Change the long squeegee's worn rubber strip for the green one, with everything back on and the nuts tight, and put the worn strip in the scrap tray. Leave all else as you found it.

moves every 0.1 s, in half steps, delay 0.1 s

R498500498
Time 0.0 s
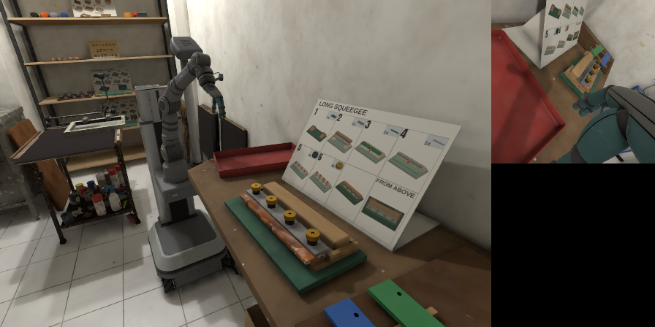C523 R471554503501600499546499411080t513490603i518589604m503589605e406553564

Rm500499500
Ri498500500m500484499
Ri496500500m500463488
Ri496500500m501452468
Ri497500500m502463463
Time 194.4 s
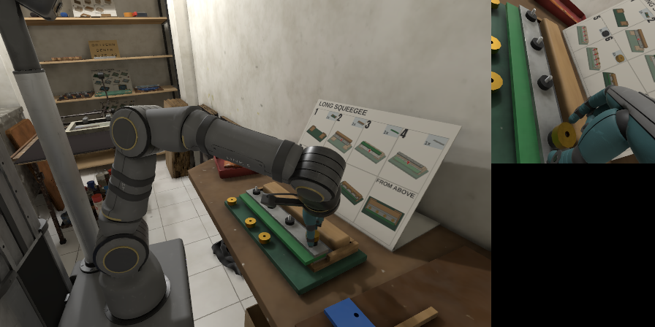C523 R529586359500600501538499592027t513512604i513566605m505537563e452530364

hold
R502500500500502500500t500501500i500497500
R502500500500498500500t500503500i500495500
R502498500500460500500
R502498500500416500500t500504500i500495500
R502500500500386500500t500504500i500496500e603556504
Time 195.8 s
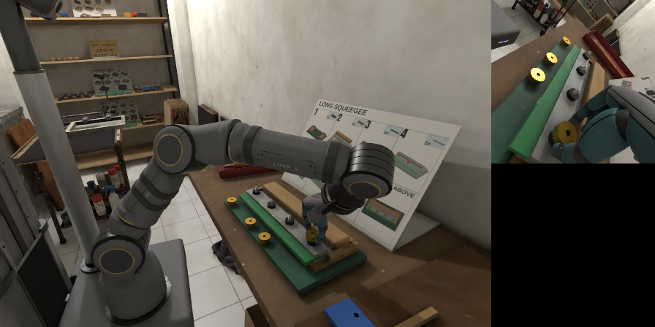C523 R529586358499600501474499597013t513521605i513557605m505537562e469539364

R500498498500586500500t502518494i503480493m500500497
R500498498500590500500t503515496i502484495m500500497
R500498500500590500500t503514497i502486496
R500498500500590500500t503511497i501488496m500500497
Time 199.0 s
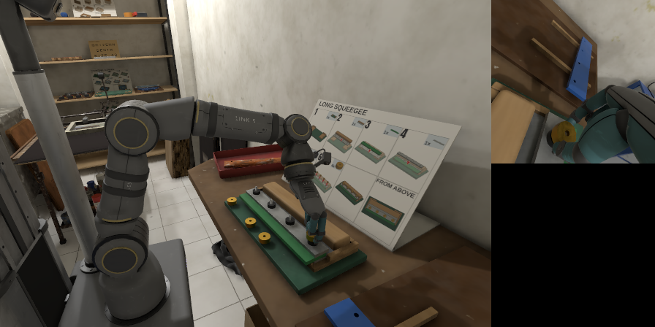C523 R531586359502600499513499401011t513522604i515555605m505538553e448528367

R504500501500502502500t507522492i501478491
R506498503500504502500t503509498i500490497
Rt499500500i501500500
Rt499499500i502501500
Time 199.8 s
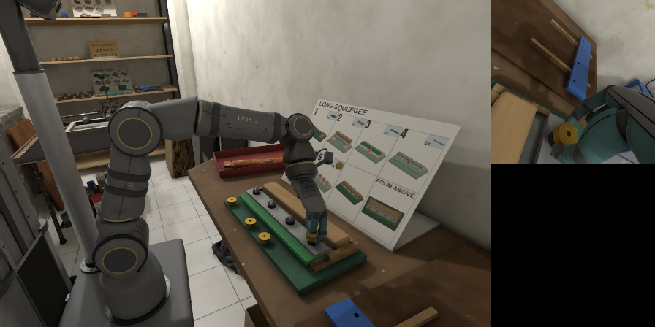C523 R532586360501600499511499401016t513520604i516559606m505538553e449529367

R500500498500482500500i498510499m500500505
R500500498500460500500t499495500i497506500m500500505
R500498498500428500500i498501500m500500505
R500498498500404500500m500499504
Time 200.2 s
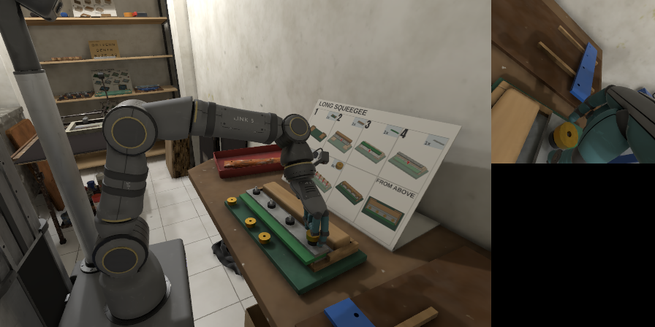C523 R532586360501600499520499402027t513512604i514568605m505538557e447528367

R500500498500386500500m500499504
R500500500500378500500
R500500500500376500500
R500498498500376498500
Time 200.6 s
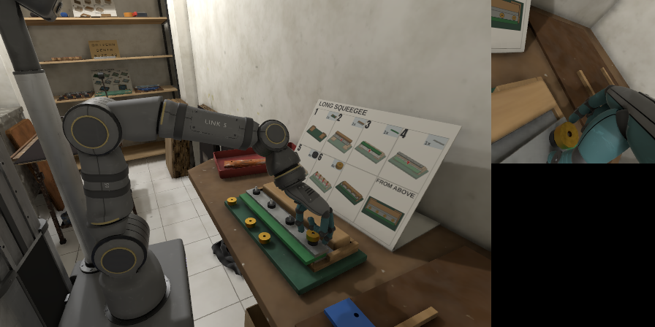C523 R531586360501600500577500437027t513512604i513567606m505537562e434526362

R500498498500378498500
R501498496500382498500
R503500496500382498500
R503498496502382498500
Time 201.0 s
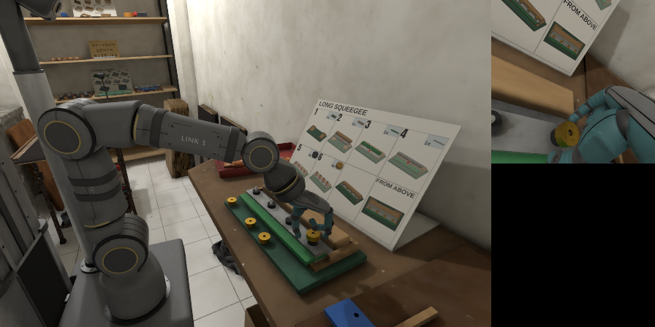C523 R529586360500600500600500501027t513512604i513567606m505537562e427526358

R504496499503396496500
R504494501503414496500
R504496503503444496500
hold
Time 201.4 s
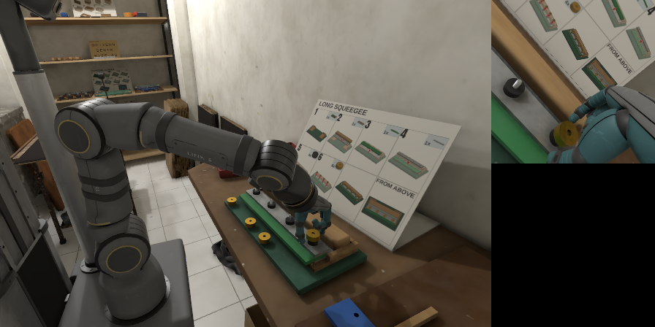C523 R529586359501600501584499554027t513512604i513567606m505537562e434526358

hold
hold
hold
R502500500500502502500t500502500i500498500
R502500498500504502500t500507500i500493500
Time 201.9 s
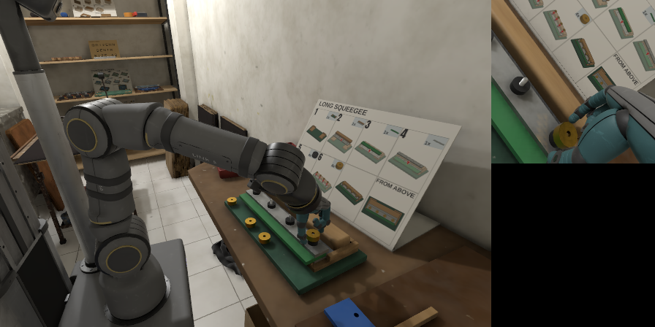C523 R529586359501600502579498561027t513512604i513567606m505537562e437526359

Rt500512500i500488500
Rt500512500i500487500
R502500500500502500500t500511500i500493500
Rt500501500i500496499
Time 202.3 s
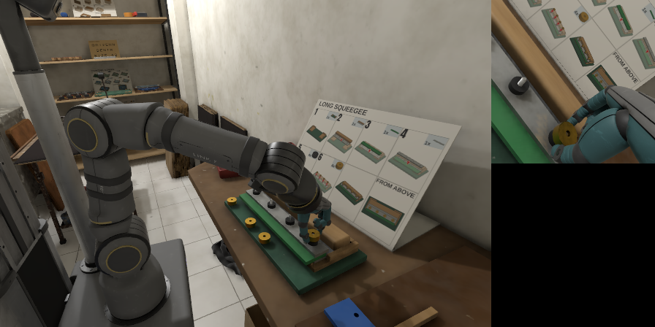C523 R529586359501600502580499560013t513521604i513558606m505537562e437526359

Rt501509497i502487496m500500499
R500502500500504500500t502519493i503477491m500500497
R500502500500528500500t503525490i504473488
R500500500500558500500i505475489m500500497
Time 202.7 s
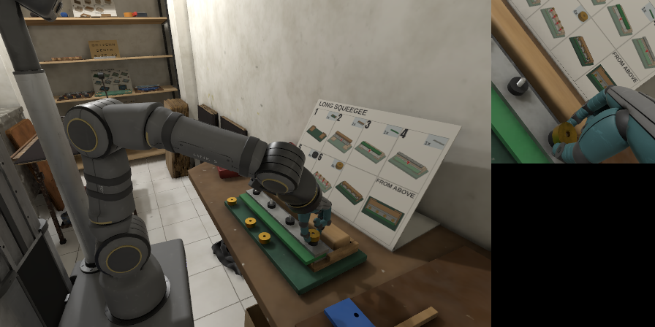C523 R529586360501600501581499559012t512522605i513556606m505537562e436526359

R500500500500580500500t504526490i505473488m500500497
R500500500500588500500
R502498498500590498500i505473489m500500497
R502498498500592498500
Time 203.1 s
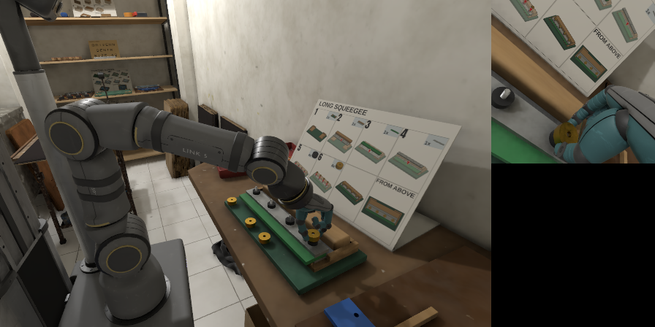C523 R529586360500600501597499525010t511523604i513555605m505537558e430526357

R502498498498592498500
R502498498498592500500t507525490m500500498
R502498498498592500500
R502498498500590498500
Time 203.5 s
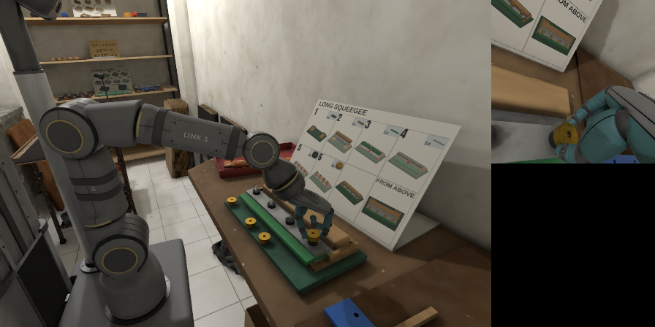C523 R530586360501600501597499475010t509523604i514555605m505537555e428526359

R500498498500574498500t509526490m500501498
R500500500500494500500
Rt512526491
hold
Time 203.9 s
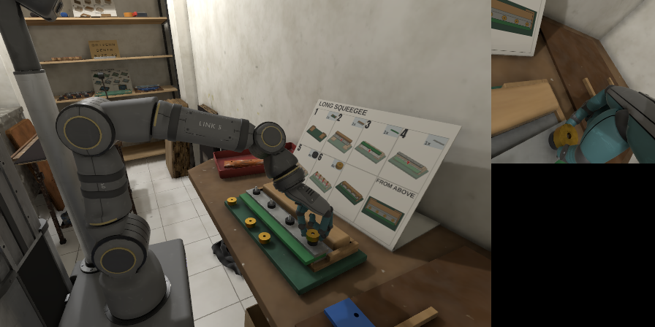C523 R531586360501600500581499441011t507522604i514554605m505538553e431526361

Rt511527490
R502500500
Rt508524492i503478491
R502500500500502500500t503510498i501490498
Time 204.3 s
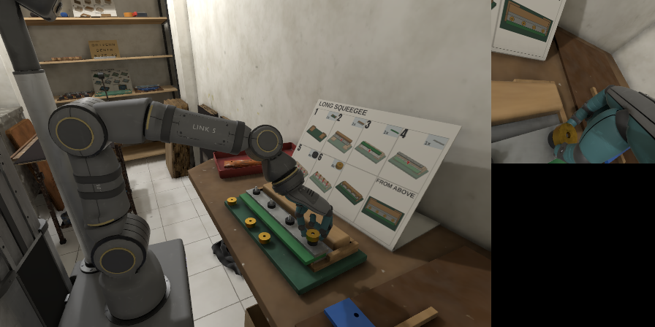C523 R531586360501600500588499453012t511522604i514554605m505538553e429525361

R502500500500506500500t500499500i500501500
Rt500499500
Rt500499500i500502500
Rt501498500i500502500
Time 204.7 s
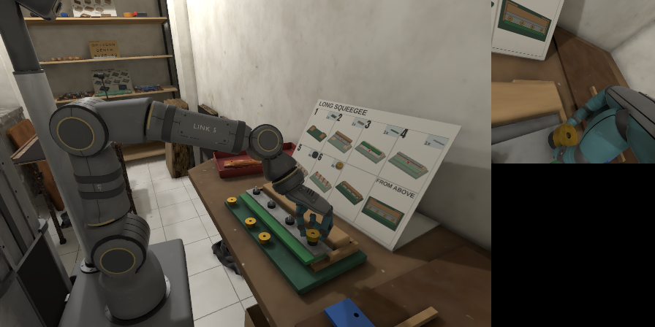C523 R531586360501600500587499452015t509520604i513556606m505538553e430525361

Rt501496500i500504500
R502486500500498500500t503492500i500509500m500499504
R502468502500494500500t503494500i500507500m500498506
R493466507500468500500t502497500m500499507
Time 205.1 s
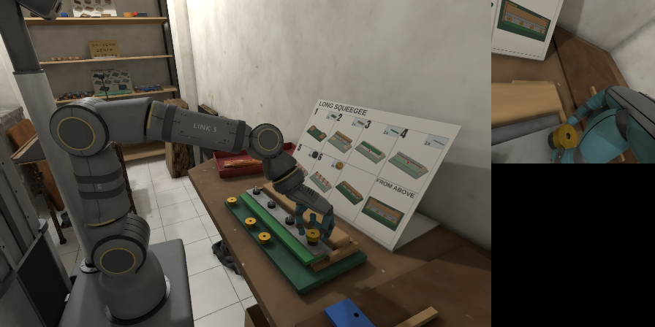C523 R531585360501600500588499452022t511515604i513562606m505537554e430525361

R478480512500434500500m500500505
R467500515500404500500m500501504
R461508515502388500500
R460512517502382500500m500500502
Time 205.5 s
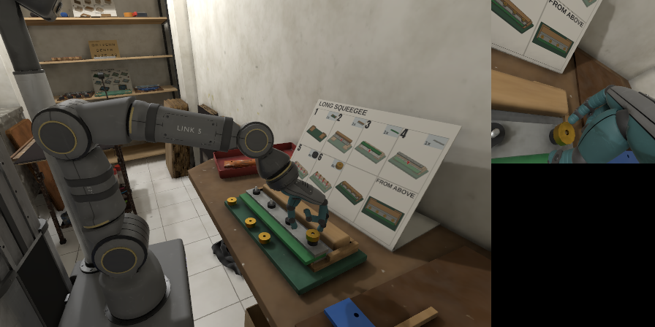C523 R526582362501600500599499487025t512513604i513565606m505537561e424526358

R462514520502380498500i499500499
R460518519502378498500e512506455
R460514517502378498500
R460512519502378500500
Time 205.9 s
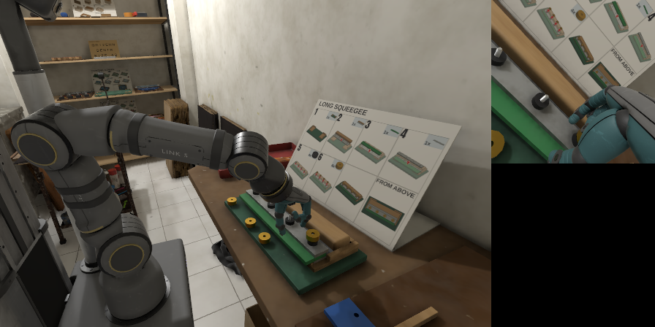C523 R519585365500600501585499552025t512513604i513565605m505537562e422527351

R460512521502378500500
R457514523502378500500
R458514521502378500500
R458514519502380500500
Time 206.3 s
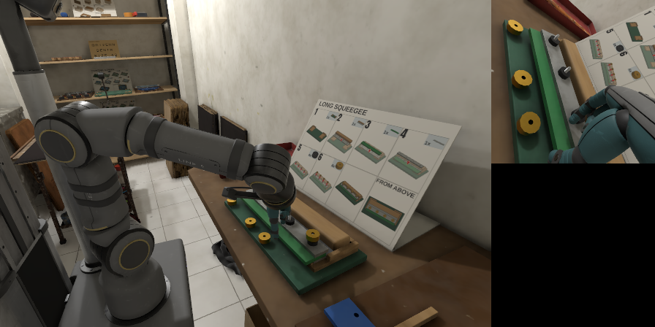C523 R511587367500600501532499595025t512513604i512565605m505537562e430526352

R460514519502384500500
R467520515502406502500
R476526510502434502500
R487524506499464504500
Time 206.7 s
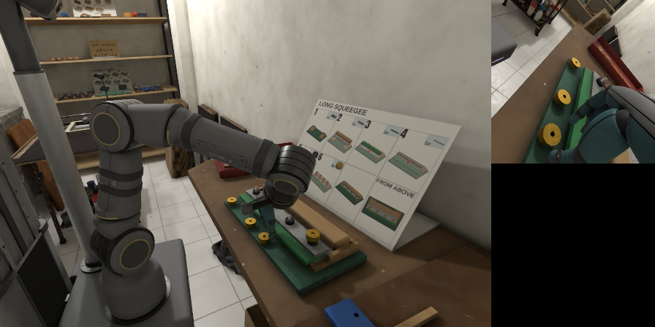C523 R506590369500600502472498596025t512513604i512565605m505537562e443527366

R493514503500484502500
hold
hold
hold
R502512500t500502500i500499500
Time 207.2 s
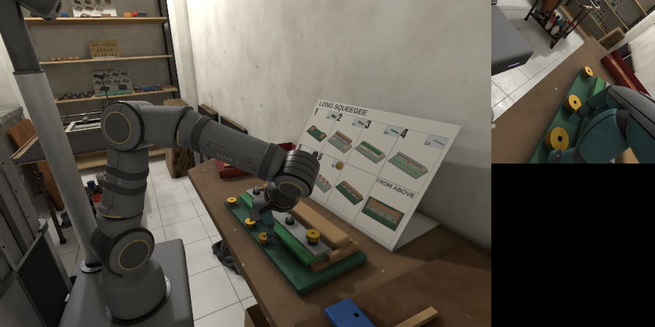C523 R504592370499600502462498592025t512513604i512565605m505537562e446528369

R504522501t500505500i500495500
R504526503
R504522503t500505500
Rt500504500i500496500
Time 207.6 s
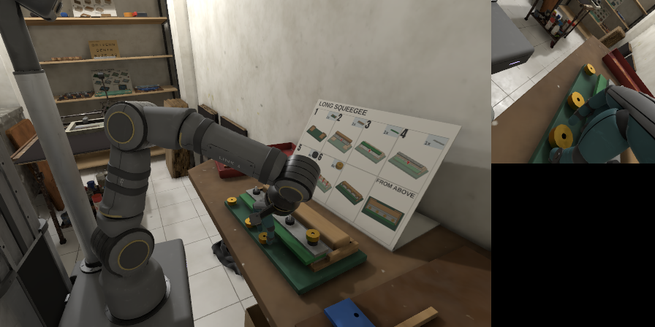C523 R505595370499600501462498592020t512516604i512562605m505537562e447529370

Rt500504500
Rt500504500i500496500
Rt500499500i500496500
hold
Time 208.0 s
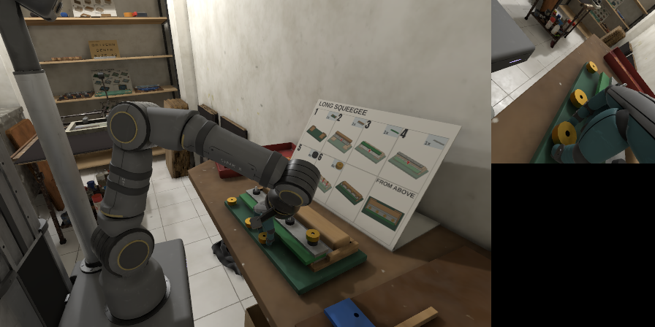C523 R505597370499600501462498592015t513520604i513559605m505537562e448529371

Rt500502500i500499500
Rt501507499i501496499m500500499
R500498498t501511498i501493498m500500497
R500484498
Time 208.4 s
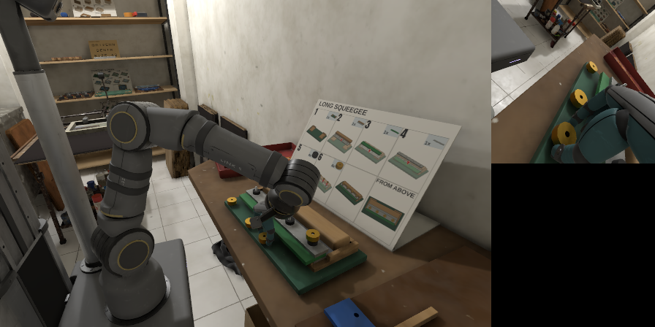C523 R505597370499600501462498592014t513520605i513557605m505537562e448529371

R504468501i501492498m500500497
R517454507m500500497
R532444516
R553438521m500500497
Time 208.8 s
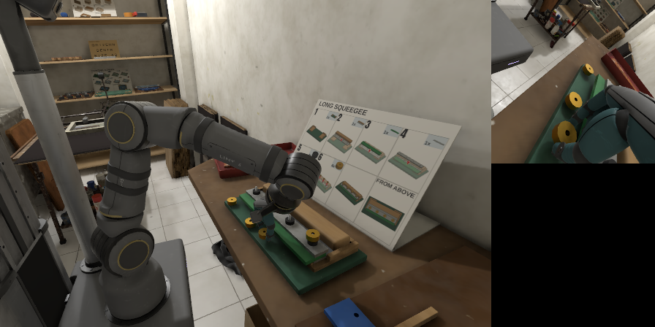C523 R505593370499600501462498592012t513522604i513556605m506537559e447529370

R567436526
R570450527e565534536
R563472523m500500498
R544494516
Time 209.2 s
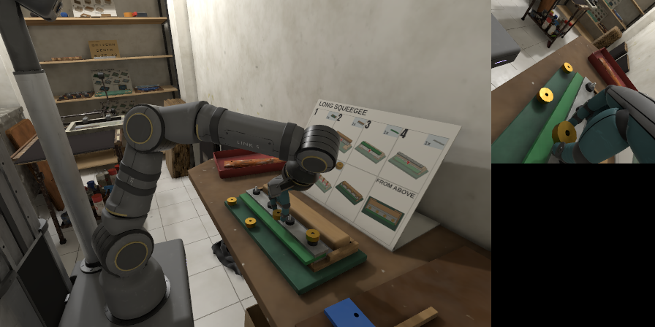C523 R515582374499600501462498592012t513522604i513556605m506537556e455532374

R523506508
R508508503500500500500m500501498
hold
hold
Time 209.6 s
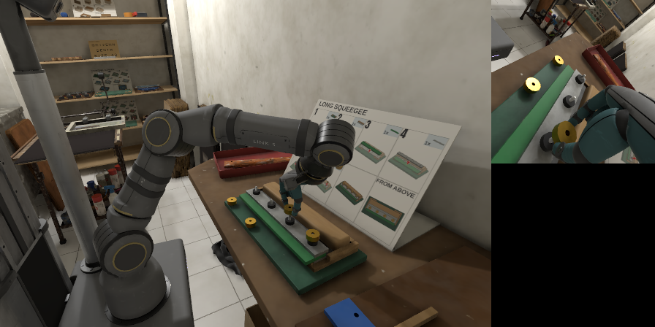C523 R520582376498600501462498592012t513522604i513556605m506537554e460535377

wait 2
R502500498
R503502496
hold
R502504498
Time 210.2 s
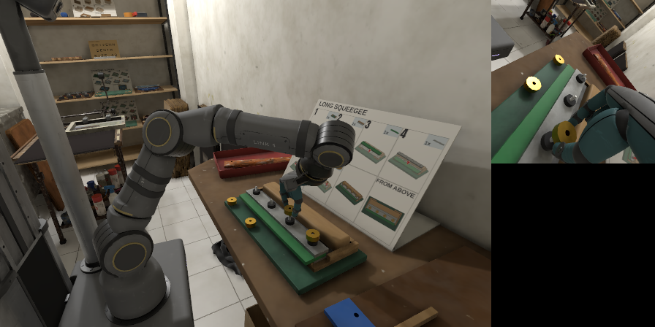C523 R520583376498600501462498592012t513522604i513556605m506538553e460536377

R500506498
R500506498
R500504498
hold
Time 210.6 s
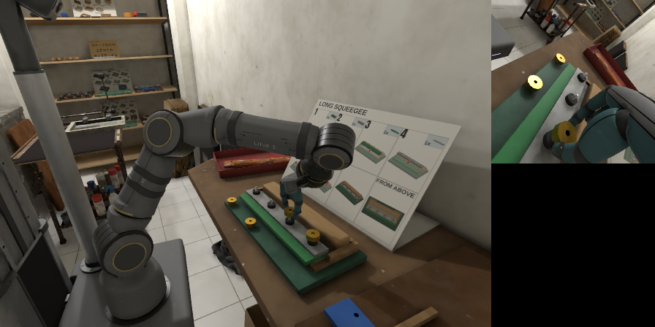C523 R520584376498600501462498592012t513522604i513556605m506538553e460536377

hold
hold
R500508498
R500514498500504500500
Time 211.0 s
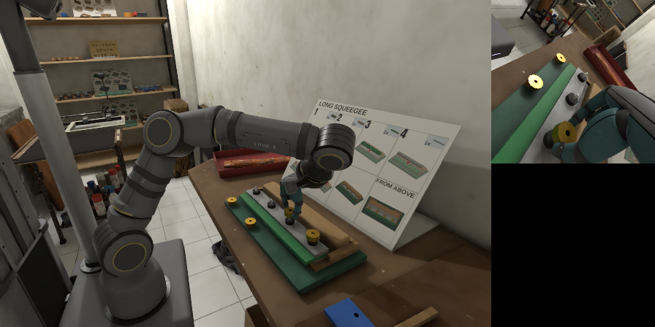C523 R521584376498600501462498592012t513522604i513556605m506538553e460536377

R502514498500524500500
R502506498500548500500
R501500496500576500500e438468485
R501500496500596500500
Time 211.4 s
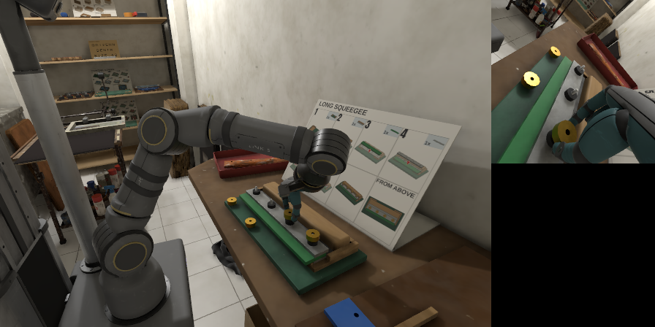C523 R520585376498600501472499596012t513522604i513556605m506538553e458534377

R501500496500600500500
R501500496500592500500
R500500498500562500500
hold
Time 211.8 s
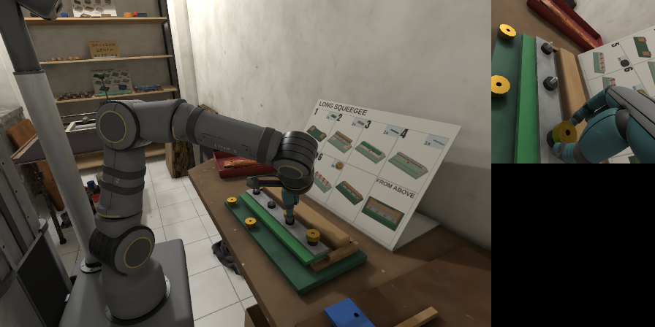C523 R520585376499600501530499595012t512522604i513557605m506538553e443528370

R502500498500512500500
hold
hold
hold
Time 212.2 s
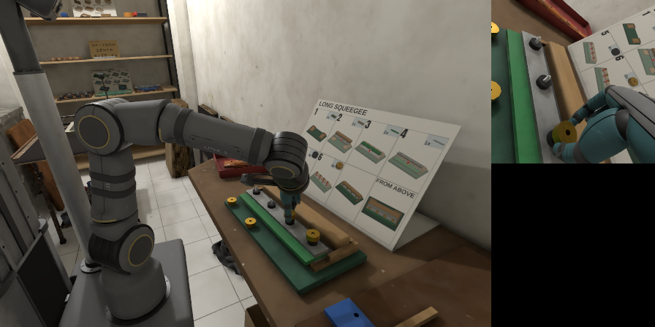C523 R520585376499600501539499592012t512522604i513557605m506538553e438526363

Rt500504499i500496499
Rt499500500i500499500
Rt500499500i500501500
Rt500498500i500502500
Rt500498500i500502500
Rt500497500i500503500
Rt500492500i500507500m500499503
Rm500500505
Rm500500506
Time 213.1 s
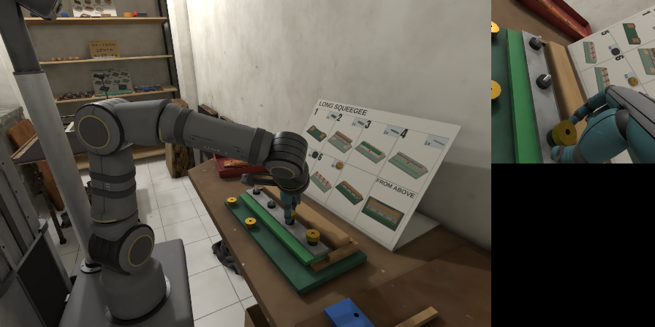C523 R520585376499600501539499592021t512516604i513563605m506537554e438526363

Ri500502500m500500505
Rm500500504
Rm500499503
hold
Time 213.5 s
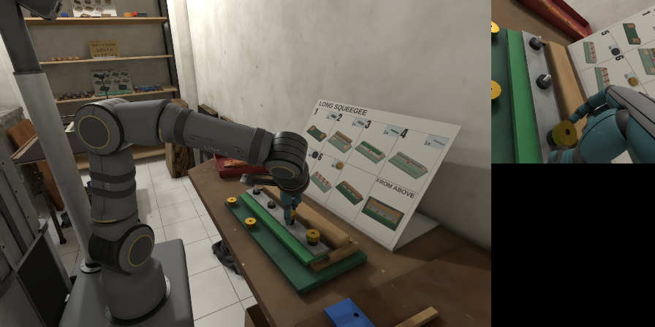C523 R520585376499600501539499592026t512512604i513566605m506537561e438526363

Rm500500502
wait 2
R492500523
R484498546
R491496561500500498500
R508496558
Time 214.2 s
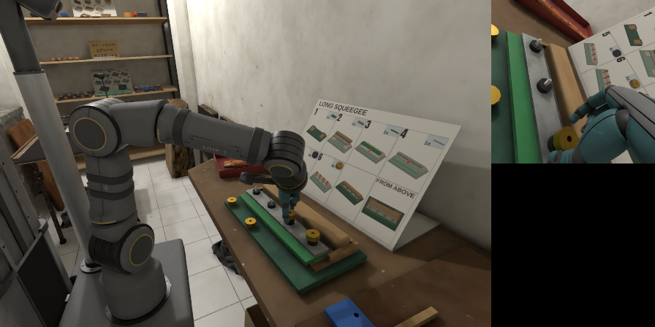C523 R519586379499600501539499592027t512512604i513566605m506537563e437526359

R533498544t500502500e530504582
R550500527t499505500
R553500499t497506500
R545502473t493505500
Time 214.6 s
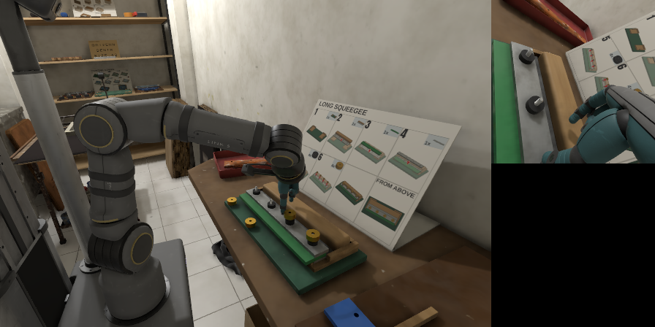C523 R521585387499600501539499592029t518510605i513566605m506537563e439526367

R522504453t493502500
R497502447t493499500
R471500456t495496500
R454500472t498493500
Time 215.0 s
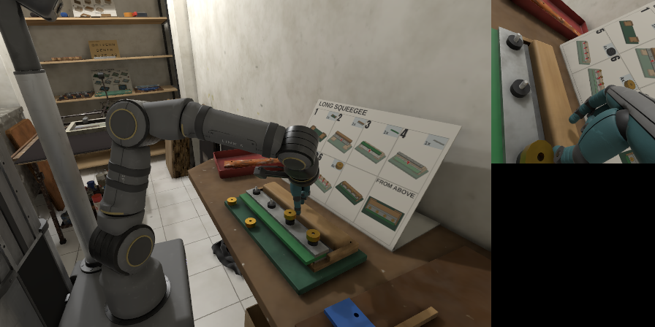C523 R526585383500600501539499592020t511519604i513566605m506537563e445529374

R451502500t502493500
R459502523t505495500
R480502543t508498500e478500429
R503500551t508502501
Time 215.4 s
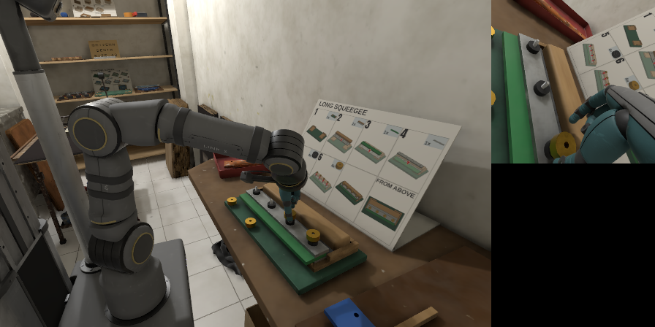C523 R519586380500600501539499592030t506509604i513566605m506537563e436526358

R527498543t507505501
R544498526t503508500
R551500499t500508500
R547502474t496507500
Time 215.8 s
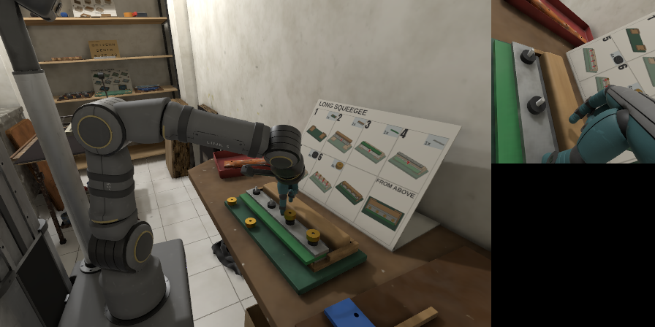C523 R520586387499600501539499592032t517507605i513566605m506537563e439526366

R529504452t494503500
R504502444t492499500
R476500453t493494500
R454502472t496490501
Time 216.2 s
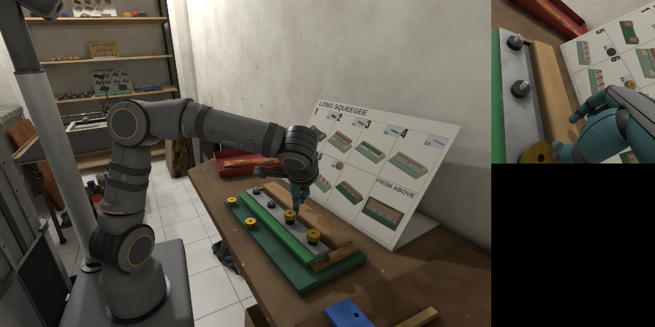C523 R526585383500600501539499592017t514522603i513566605m506537563e445529375

R449502501502500502500t500489501e437480373
R455502527502500502500t504491501e447492363
R478500543502500500500t507496501
R502498549t508501501
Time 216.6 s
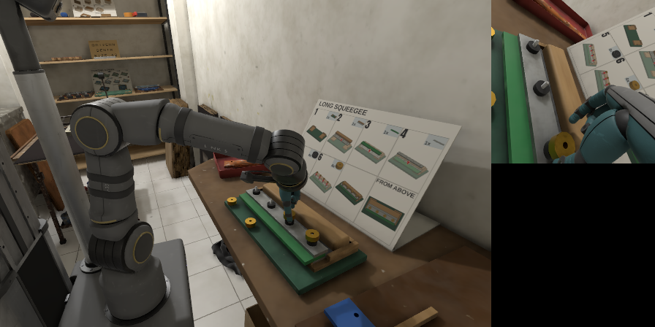C523 R519586380499600502539499592031t506507604i513566605m506537563e437526359

R528500539500500500500t507505501e526502594
R545500524t504509500e545510638
R551504497t500510500e557520630
R547504474500498498500t496510500e556524585
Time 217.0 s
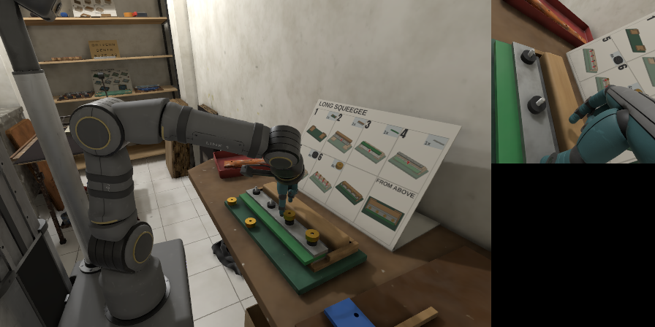C523 R521585387499600502539499592033t519505605i513566605m506537563e438526365

R528506454t492505500
R505504446t490500500
R478502453t491494500
R458500470t495490500
